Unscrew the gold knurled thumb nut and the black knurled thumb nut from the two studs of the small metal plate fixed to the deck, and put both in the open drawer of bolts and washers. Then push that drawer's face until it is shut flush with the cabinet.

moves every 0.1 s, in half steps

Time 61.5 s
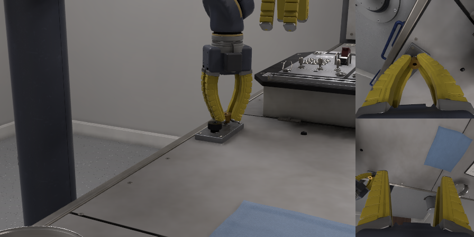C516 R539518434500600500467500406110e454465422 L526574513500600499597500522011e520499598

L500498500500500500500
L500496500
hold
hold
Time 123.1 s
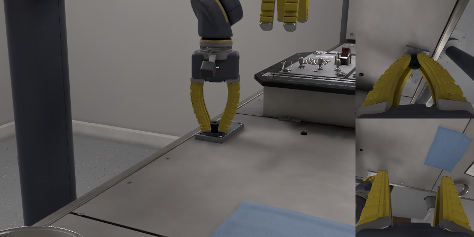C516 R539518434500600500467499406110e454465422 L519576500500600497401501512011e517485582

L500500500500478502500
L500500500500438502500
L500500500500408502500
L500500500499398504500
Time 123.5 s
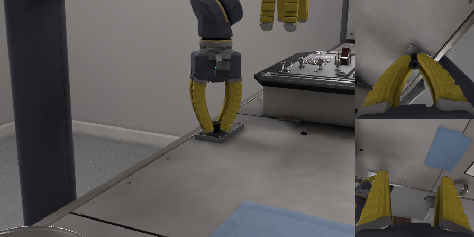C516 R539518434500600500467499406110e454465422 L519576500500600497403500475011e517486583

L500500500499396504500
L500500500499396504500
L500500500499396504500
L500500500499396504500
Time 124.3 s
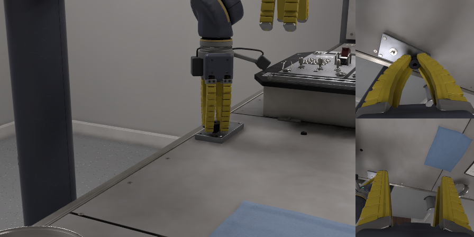C516 R539518434500600500467500406110e454465422 L519576500500600497518497402011e516494586

L500500500499396504500
L500500500499396504500
L500500500499396504500
L500500500501396504500
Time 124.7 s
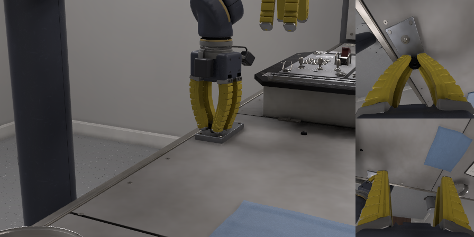C516 R539518434500600500467500406110e454465422 L519576500500600496580498440011e514499587

L500500500501398504500
L500500500499396504500
L500500500500400502500
L500500500500430502500
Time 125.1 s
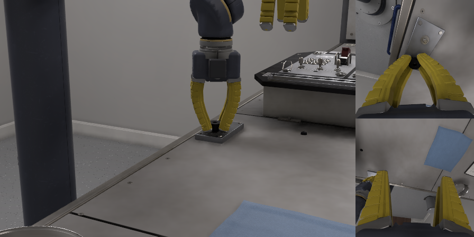C516 R539518434500600500467500406110e454465422 L519576500500600497600500510011e512504587

L500500500500470502500
hold
L500500500500500500500
hold
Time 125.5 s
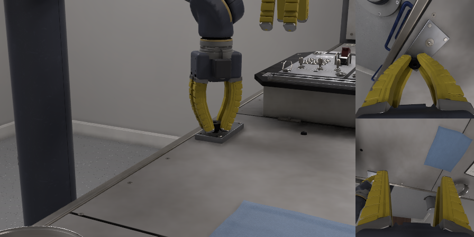C516 R539518434500600500467499406110e454465422 L519576500500600497597501523011e511505587

L500498500
hold
hold
L500500500500500500514
L500500500500500500508
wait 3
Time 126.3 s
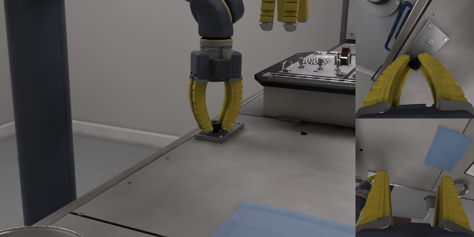C516 R539518434500600499467499406110e454465422 L519576500500600497597501523019e511505587

hold
hold
L500500500500516500500
L500500500500554498500
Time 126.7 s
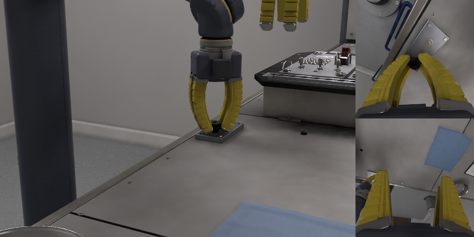C516 R539518434500600499467499406110e454465422 L519576500500600497598501519018e511505587

L500500500501588496500
L500500500501602496500
L500500500500604498500
L500500500500604498500
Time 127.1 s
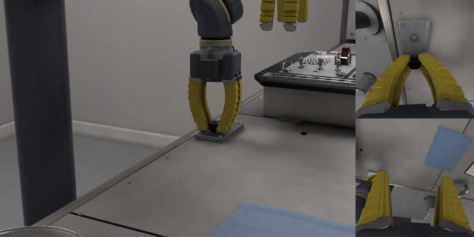C516 R539518434500600499467499406110e454465422 L519576500500600497589498454018e514499586

L500500500498604498500
L500498500498604498500
L500498500501604496500
L498500500501604496500
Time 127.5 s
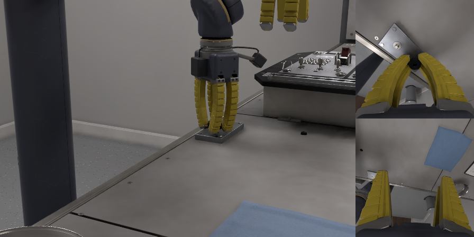C516 R539518434500600499467499406110e454465422 L519576500500600497533497406018e516494585

L500500500501604496500
L502500500500604498500
L500500500500604498500
L500500500500604498500
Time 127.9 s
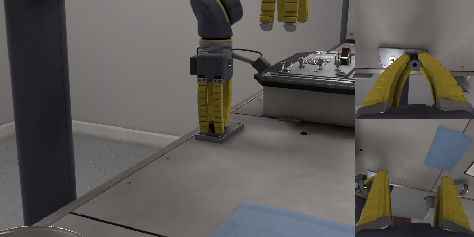C516 R539518434500600499467499406110e454465422 L519576500500600497460497408018e516489584

L500500500499604496500
L500498500499604496500
L500500500500604498500
L502500500500580498500
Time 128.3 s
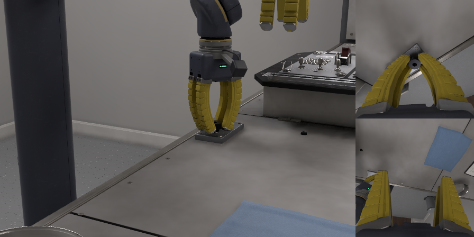C516 R539518434500600499467499406110e454465422 L519576500500600497408499460018e517485583

L500500500500542500500
L500500500500512500500
hold
hold
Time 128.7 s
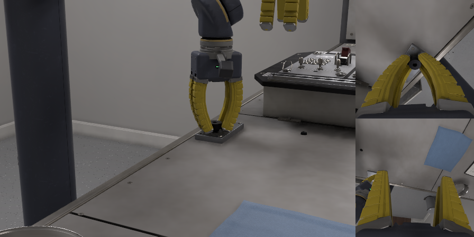C516 R539518434500600500467499406110e454465422 L519576500500600497403499477018e517484582

hold
L500500500500500500482
hold
hold
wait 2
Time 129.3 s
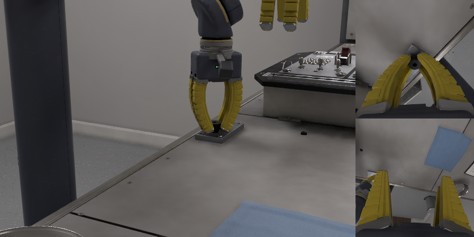C516 R539518434500600499467499406110e454465422 L519576500500600497403499477013e517484582

L500500500
hold
hold
hold
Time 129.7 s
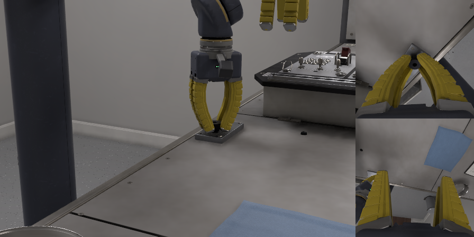C516 R539518434500600499467499406110e454465422 L519576500500600497403499477011e517484582

hold
hold
L500500500500478500500
L500500500500438502500
L500500500499408504500
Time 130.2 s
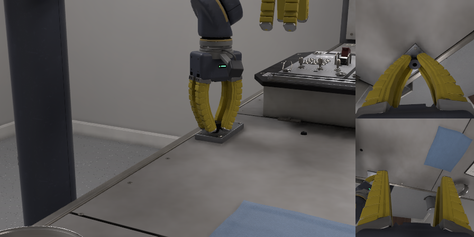C516 R539518434500600500467499406110e454465422 L519576500500600497413498451011e517484582

L500500500499398504500
L500500500499398504500
L500500500499398504500
L500500500499396504500
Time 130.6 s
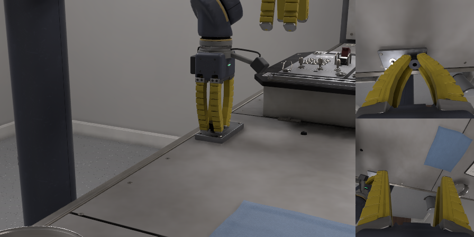C516 R539518434500600500467500406110e454465422 L519575500500600496468497405011e517488584

L500502500501396504500
L500500500501398504500
L500500500499398504500
L500500500499396504500
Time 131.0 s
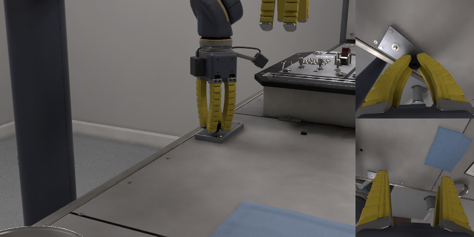C516 R539518434500600500467500406110e454465422 L519575500500600497540497409011e516492585

L500500500499396504500
L500500500499398504500
L500500500499398504500
L500500500499398504500
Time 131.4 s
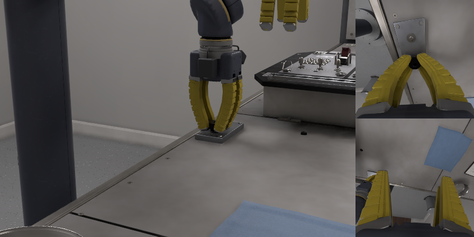C516 R539518434500600500467500406110e454465422 L519575500500600497592499460011e515496586

L500500500499398504500
L500500500499398504500
L500502500499418504500
L500502500500458502500
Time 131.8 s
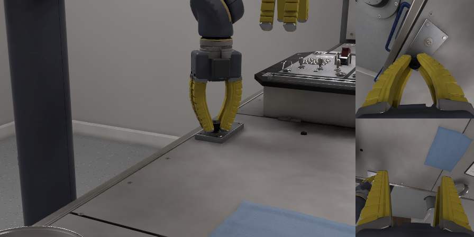C516 R539518434500600500467500406110e454465422 L519575500500600497598501522011e513501587

hold
hold
L500498500500500500500
hold
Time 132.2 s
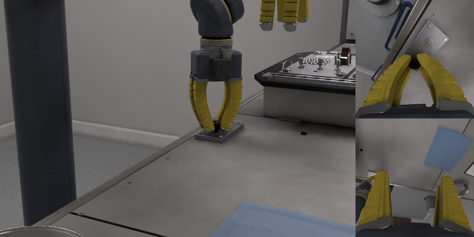C516 R539518434500600500467499406110e454465422 L519575500500600497597501523011e513501587

L500496500
hold
hold
L500500500500500500514
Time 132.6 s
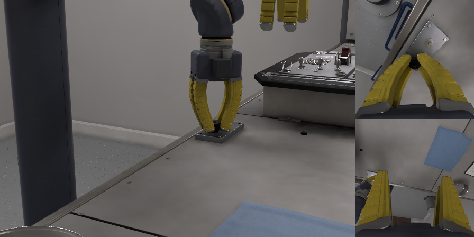C516 R539518434500600500467499406110e454465422 L519575500500600497597501523011e513501587

L500500500500500500508
hold
hold
hold
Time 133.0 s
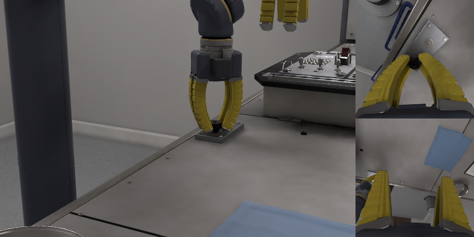C516 R539518434500600499467499406110e454465422 L519575500500600497597501523018e513501587

hold
hold
hold
L500500500500518500500
L500500500500558498500
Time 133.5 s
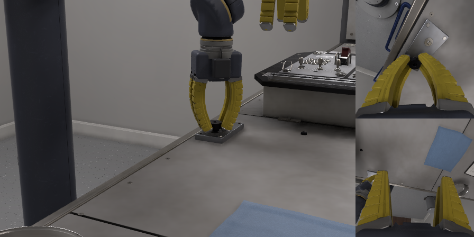C516 R539518434500600499467499406110e454465422 L519575500500600497599501514018e513501587

L500500500501590496500
L500500500501604496500
L500500500500604498500
L500500500500604498500
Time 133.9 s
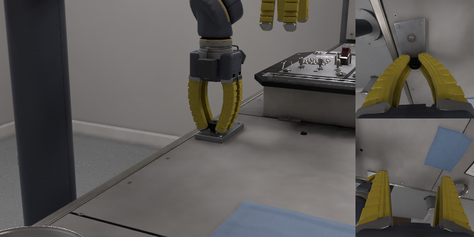C516 R539518434500600499467499406110e454465422 L519575500500600497583498444018e515496585

L500500500498604498500
L500500500499604496500
L502500500501602496500
L500500498501604496500
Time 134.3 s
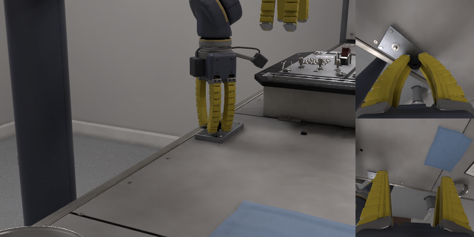C516 R539518434500600499467499406110e454465422 L519575500501600497523497403018e516491584

L500498500500604498500
L500500502500604498500
L500500500501604496500
L500500498499604496500
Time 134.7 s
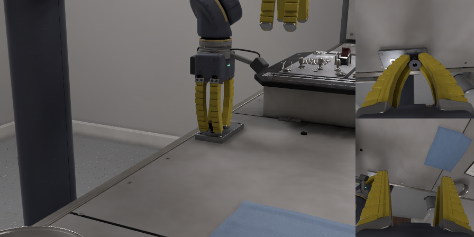C516 R539518434500600499467499406110e454465422 L519576500501600497451498413018e517486583

L500500500500604498500
L500500502500604498500
L498500500500604498500
L500500500500578498500
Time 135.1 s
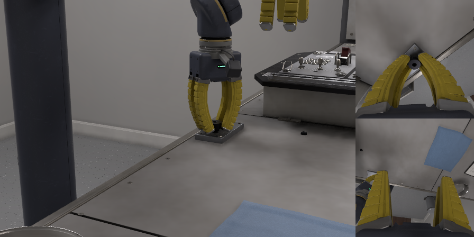C516 R539518434500600499467499406110e454465422 L519576500500600497405499469018e517483582

L502498498500536498500
hold
L500500500500500500500
hold
hold
L500500500500500500481
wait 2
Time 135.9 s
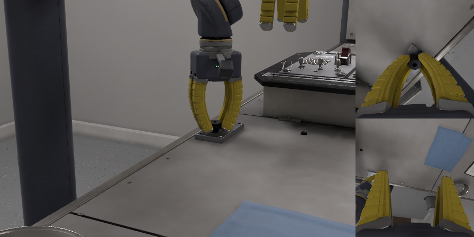C516 R539518434500600500467499406110e454465422 L519575500500600497403499477018e517482581

hold
hold
L500500500
hold
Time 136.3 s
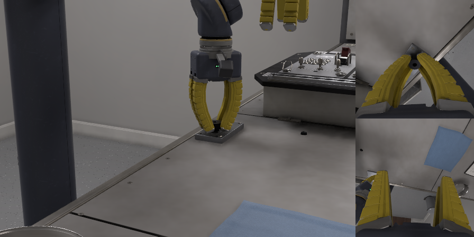C516 R539518434500600499467499406110e454465422 L519575500500600497403499477012e517482581

hold
hold
hold
hold
L500502500500490500500
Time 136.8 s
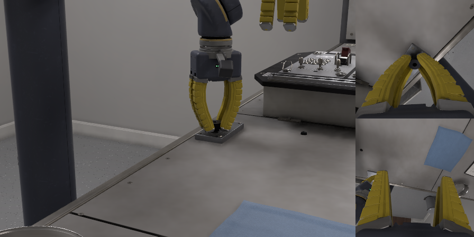C516 R539518434500600499467499406110e454465422 L519575500500600497403499476011e517482581

L500500500500456502500
L500500500499418504500
L500500500499400504500
L500500500499398504500
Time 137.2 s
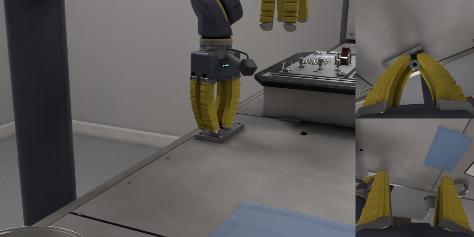C516 R539518434500600500467499406110e454465422 L519575500500600497431498428011e517484582

L500500500500398502500
L500500500499398504500
L500500500499396504500
L500500500499396504500
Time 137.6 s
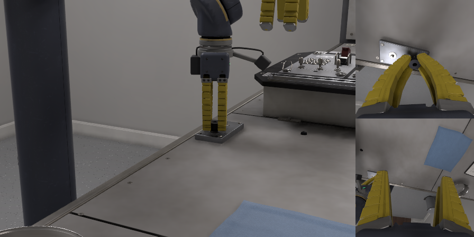C516 R539518434500600500467499406110e454465422 L519575500501600497498497400011e517487583

L500500500499398504500
L500500500499398504500
L500500500499398504500
L500500500499396504500
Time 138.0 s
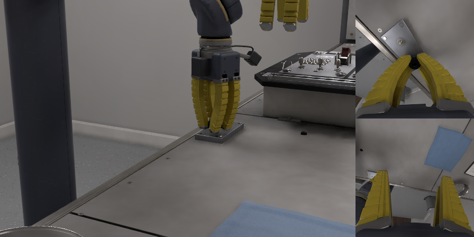C516 R539518434500600500467500406110e454465422 L519575500501600497565497424011e516491584

L500500500499396504500
L500500500499398504500
L500500500499398504500
L500500500499398504500
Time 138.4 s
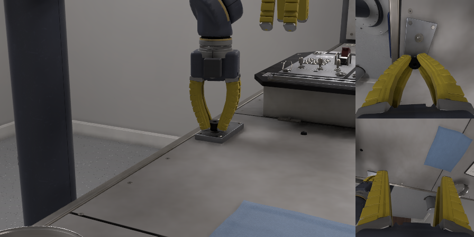C516 R539518434500600500467500406110e454465422 L519575500501600497599499489011e515495586

L500502500499406504500
L500502500499442504500
L500500500500478502500
hold
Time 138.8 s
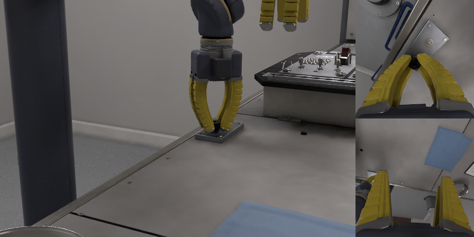C516 R539518434500600500467499406110e454465422 L519575500500600497597501524011e514498586

hold
L500498500500500500500
L500496500
hold
hold
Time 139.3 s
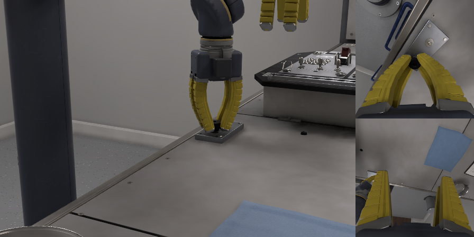C516 R539518434500600500467499406110e454465422 L519575500500600498597501524011e514498586

L500500500500500500514
L500500500500500500508
hold
hold
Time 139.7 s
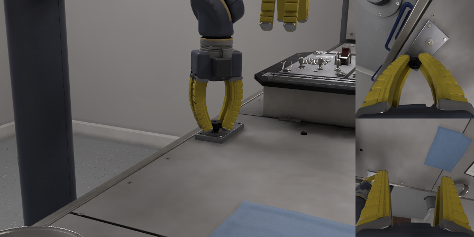C516 R539518434500600499467499406110e454465422 L519575500500600498597501524024e514498586

hold
hold
hold
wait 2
L500500500500522500500
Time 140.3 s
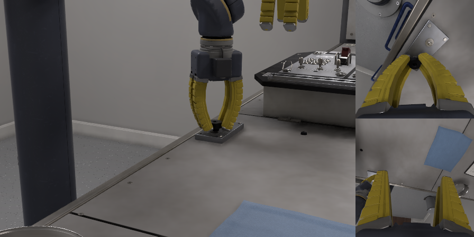C516 R539518434500600499467499406110e454465422 L519575500500600498597501524018e514498586

L500500500500562498500
L500500500501592496500
L500500500501604496500
L500500500500604498500
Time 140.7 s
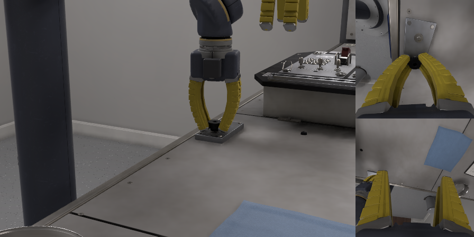C516 R539518434500600499467499406110e454465422 L519575500501600498595499468018e515494585

L500500500500604498500
L502500500499604496500
L500500500499604496500
L502500500500604498500
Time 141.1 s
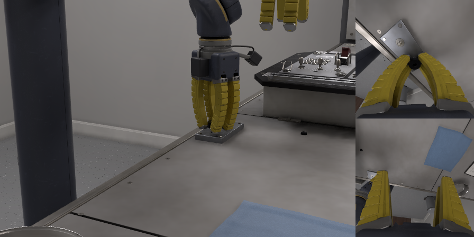C516 R539518434500600499467499406110e454465422 L519575500501600497548497412018e516489584

L500500500500604498500
L500498500501604496500
L498500500501604496500
L498500498500604498500
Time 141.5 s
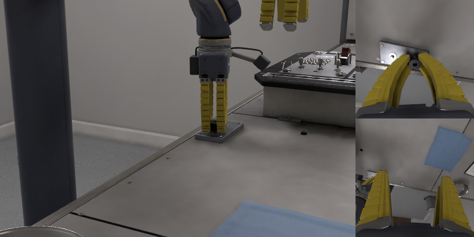C516 R539518434500600499467499406110e454465422 L519575500501600497475497403018e517485583

L500500500500604498500
L500500502498604498500
L500500500499604496500
L502500500501602496500
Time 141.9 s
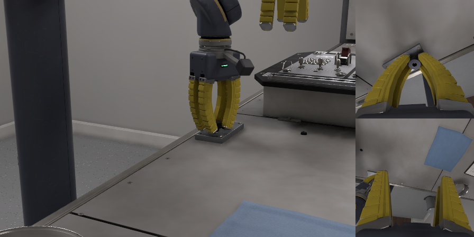C516 R539518434500600499467499406110e454465422 L519575500501600496416498446018e517482582

L500500500500574498500
L502500498500534500500
hold
L500500500
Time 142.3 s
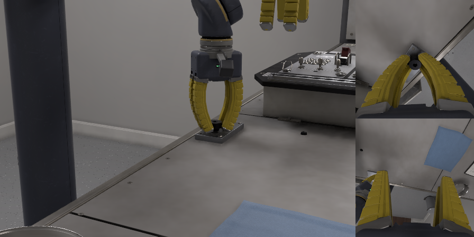C516 R539518434500600499467499406110e454465422 L520575500500600496403499477018e517481581

hold
hold
hold
L500500500500500500481
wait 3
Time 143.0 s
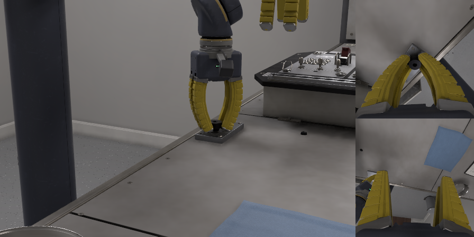C516 R539518434500600500467499406110e454465422 L519575500500600496403499476018e517480581

hold
hold
hold
hold
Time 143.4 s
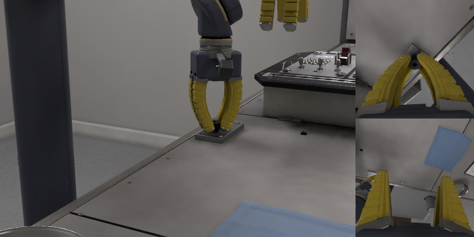C516 R539518434500600499467499406110e454465422 L519575500500600496403499476011e517480581

hold
hold
hold
hold
L500500500500488500500
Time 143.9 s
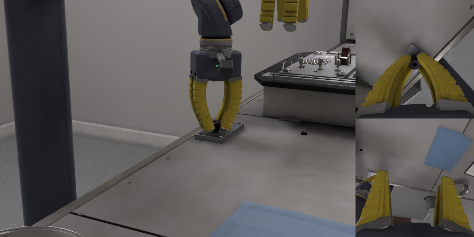C516 R539518434500600499467499406110e454465422 L519575500500600496403499476011e517480581

L500500500500452502500
L500500500500416502500
L500500500499400504500
L500500500499398504500
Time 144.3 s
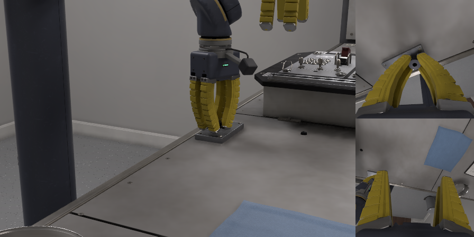C516 R539518434500600500467499406110e454465422 L519575500501600496432498426011e517482582

L500500500499396504500
L500500500499396504500
L500500500499398504500
L500500500499398504500
